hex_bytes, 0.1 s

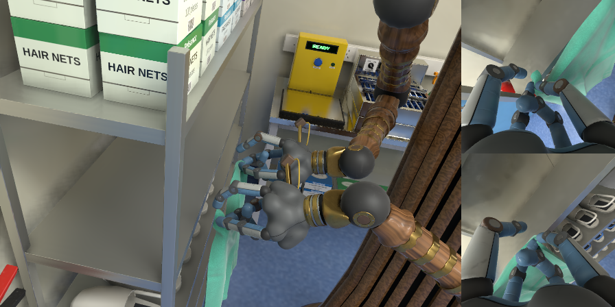R 107 545 811, -89 34 31, 32 94 -12, 0, tips 0 -45 179, 9 0 177, 0 -26 113, -10 0 179. L 61 539 577, -78 53 32, 37 0 93, 0, tips 0 5 176, 44 0 179, 9 -10 183, 26 0 114. Camera 1571, 6 54 84, 99 -12 0

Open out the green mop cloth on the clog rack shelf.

7F48058847D87E77F0FFF8008008008008008008008008008008008008077E988181E7FD7E8FFF800800800800800800800800800800800800
